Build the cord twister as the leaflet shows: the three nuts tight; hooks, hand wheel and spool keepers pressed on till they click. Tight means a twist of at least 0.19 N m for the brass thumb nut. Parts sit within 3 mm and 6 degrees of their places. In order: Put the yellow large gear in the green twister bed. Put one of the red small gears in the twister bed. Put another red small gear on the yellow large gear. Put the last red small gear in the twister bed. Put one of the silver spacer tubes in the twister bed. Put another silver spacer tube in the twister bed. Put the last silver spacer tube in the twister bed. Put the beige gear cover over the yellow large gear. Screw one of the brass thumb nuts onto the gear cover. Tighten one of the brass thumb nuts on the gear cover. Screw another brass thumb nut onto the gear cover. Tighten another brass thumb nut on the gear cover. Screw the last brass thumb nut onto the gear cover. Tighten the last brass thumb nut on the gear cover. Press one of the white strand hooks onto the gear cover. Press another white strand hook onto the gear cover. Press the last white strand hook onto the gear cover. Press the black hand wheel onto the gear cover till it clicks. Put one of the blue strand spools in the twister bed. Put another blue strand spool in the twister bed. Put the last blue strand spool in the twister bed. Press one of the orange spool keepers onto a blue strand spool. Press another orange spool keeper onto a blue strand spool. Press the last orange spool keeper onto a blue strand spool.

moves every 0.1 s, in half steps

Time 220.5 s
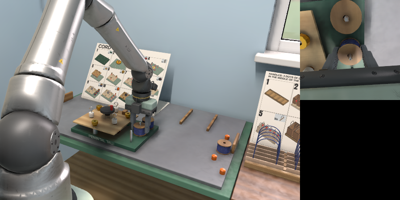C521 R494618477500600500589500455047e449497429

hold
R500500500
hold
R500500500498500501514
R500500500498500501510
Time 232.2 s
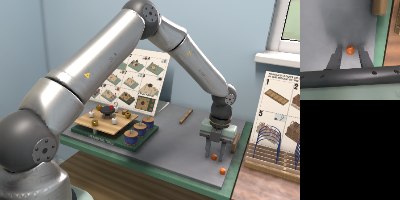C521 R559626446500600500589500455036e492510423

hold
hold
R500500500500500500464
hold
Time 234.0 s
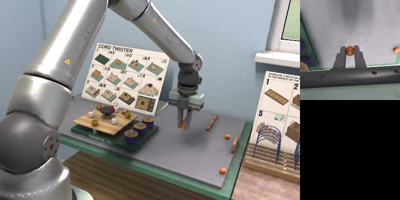C521 R529603460501600500589500455017e466492421

R395500552
R394502550
R396502549e438496507
R403508545e443502511
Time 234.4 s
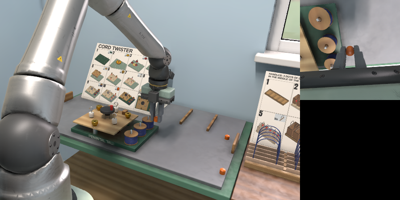C521 R505603471500600500589500455017e452490422

R425516535
R453520524
R477512513
hold
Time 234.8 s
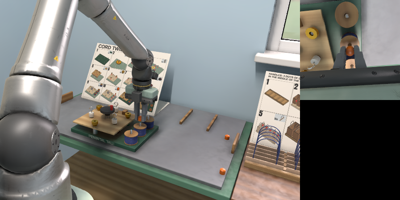C521 R493607477500600500589500455017e446491424

R500500500
hold
hold
R502506499
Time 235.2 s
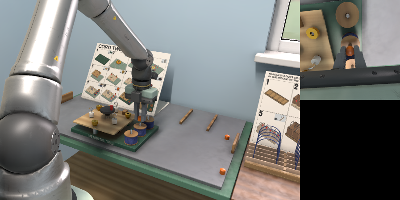C521 R493607477500600500589500455017e446491424

R501512497
R501514497
R502516499
R500518500
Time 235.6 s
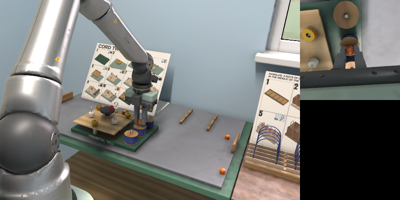C521 R494610476500600500589500455017e447493425

R500518500
R500512500
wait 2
R500502500
R500498500
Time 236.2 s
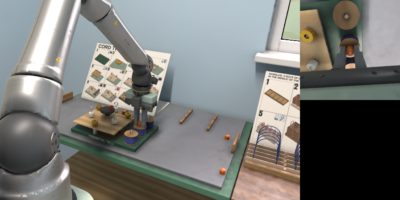C521 R494612476500600500589500455017e448493426

hold
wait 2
R500500500502498499515
R500500500502498499509
R499496498500500500500
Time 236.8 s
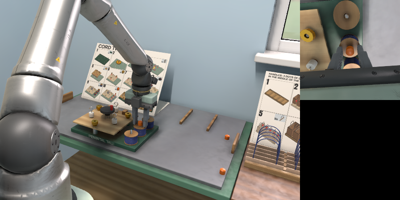C521 R494612476501600501590500456026e448493426

R503476498
R512458492
R540462469
R569476448
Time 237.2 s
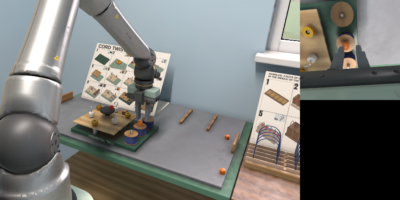C521 R498605473501600501590500456026e449489422

R587488436e542492484
R590496434498500501510
R590500434
R590500434
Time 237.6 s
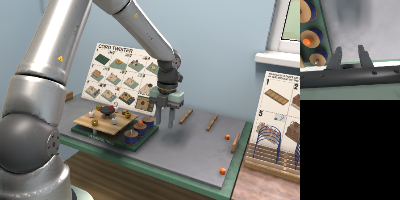C521 R518603459500600500590500456036e460488418

R588500433
R589500432
R592500432
R590500434e554516491
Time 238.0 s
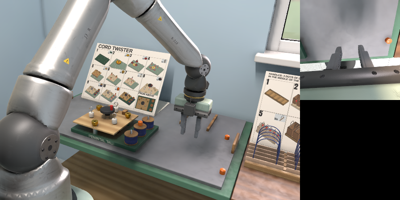C521 R538603444500600500590500456036e473490414

R590502434
R587508436
R577532442
R560556456
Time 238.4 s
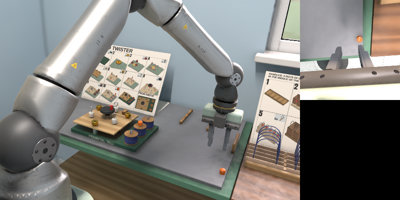C521 R557606430500600500590500456036e486495412

R534560475
R511550491
R500528500
hold
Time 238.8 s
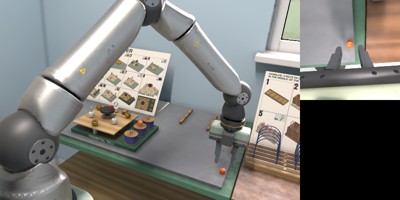C521 R562617426500600500590500456036e493501413

hold
hold
R500522500
R500542500
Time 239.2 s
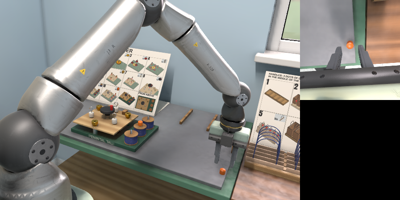C521 R562619427500600500590500456036e494502414

R500542500
R500530500e508520512
R500516500e504512509
hold
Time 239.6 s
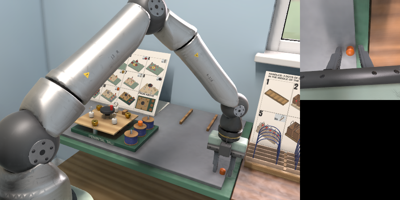C521 R562626427500600500590500456036e496506416

hold
R500502500500502500464
hold
R500500500500500500500
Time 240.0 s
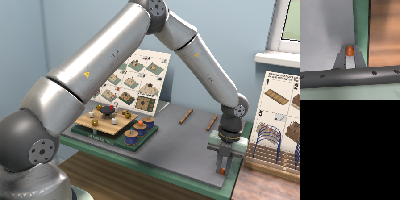C521 R562626427500600500589500455016e496506416

hold
hold
hold
R500480500
R498456501
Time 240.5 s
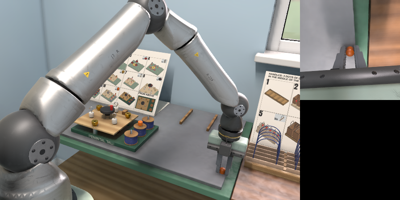C521 R562624427500600500589500455017e495505415

R487428506
R471412514
R444422525
R422444537
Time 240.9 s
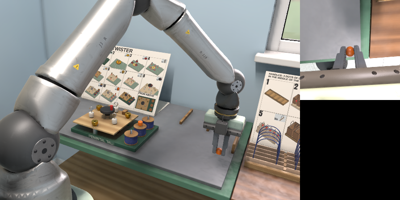C521 R555607430500600500589500455017e485494412

R405472545
R398490548e429472508
R398498548e432480509
R399500550
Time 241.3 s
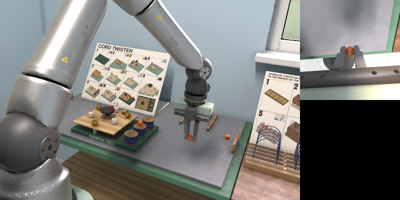C521 R532603440500600500589500455017e468487413

R398500548
R396500549
R396500549
R399502550
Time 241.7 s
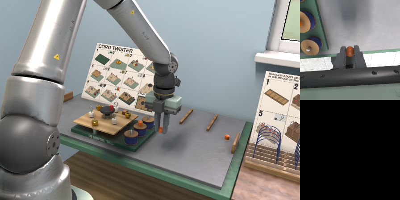C521 R509603451500600500589500455017e455483412

R399504547e444496506
R405508545
R427514534
R454520521
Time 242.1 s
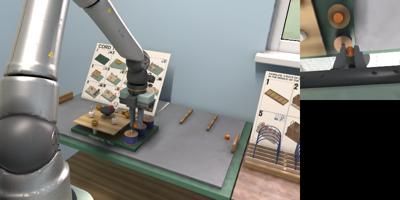C521 R489605460500600500589500455017e445483413

R478514510
hold
hold
hold
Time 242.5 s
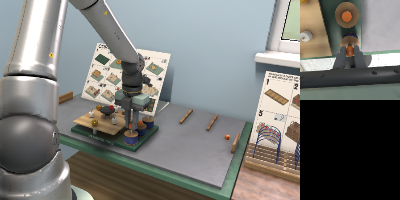C521 R486607461500600500589500455017e444484414

R501504502
R501510502
R500514500
R502516499
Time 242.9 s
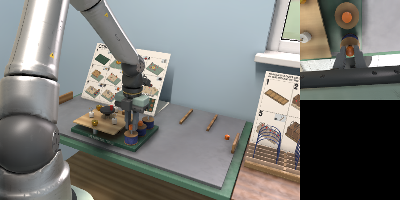C521 R486609461500600500589500455017e444484416

R500518500
R500518500
R500512500
hold
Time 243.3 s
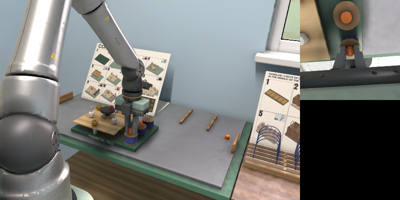C521 R486612461500600500589500455017e445486417

hold
R500500500
R500498500
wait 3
R500500500500500500515
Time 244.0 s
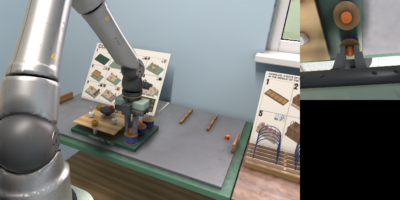C521 R486612461500600500589500455017e445486417

R500500500500500500509
hold
hold
R501496502
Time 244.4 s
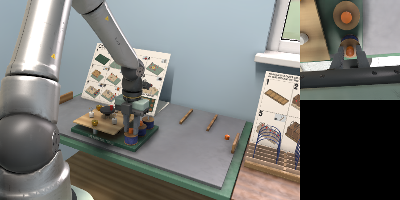C521 R486612461500600500589500455026e445486417

R504476502
R514458503
R546460508502500499500
R583474517
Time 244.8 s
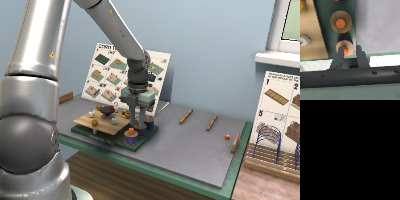C521 R494604463501600501589500455026e446484414

R605488522502500499500
R608498522503500498500e552532533
R609500524504500499500e554536531
R609500524503500498500
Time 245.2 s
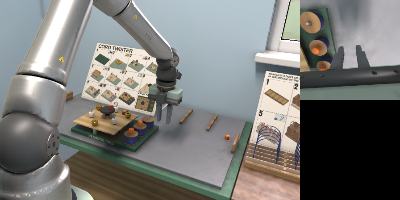C521 R518603469501600503589500455026e458490421

R611502523503500498500
R611500523503500498500
R611500523503500498500
R609500524503500498500
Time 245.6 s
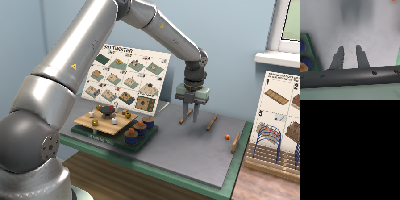C521 R543603474502600505589500455026e473501426

R609502524505500497500
R611502523
R609500524503500498500
R606506524503500498500
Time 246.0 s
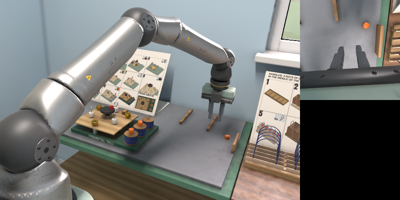C521 R567603479504600507589500455026e490516428

R591532519503500498500
R572558515504500499500
R543562510
R515550505
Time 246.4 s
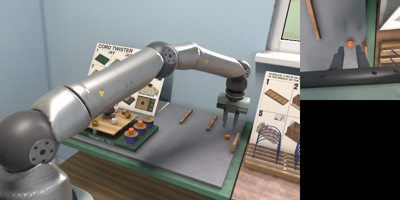C521 R581614482503600508590501455026e505536427

R502526503
R500508500
hold
hold
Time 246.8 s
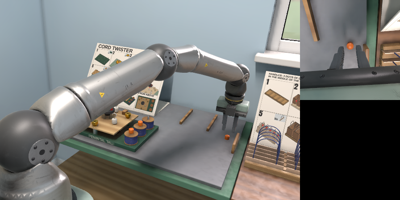C521 R581616482504600509590500455026e506538427

R499522503
R499544503501500497500
R500544500
R500528500e496516508
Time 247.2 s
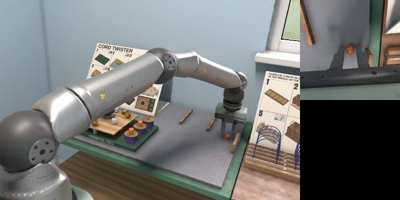C521 R581624482505599509589500455026e506541428

R500516500
hold
hold
R500500500500500500474
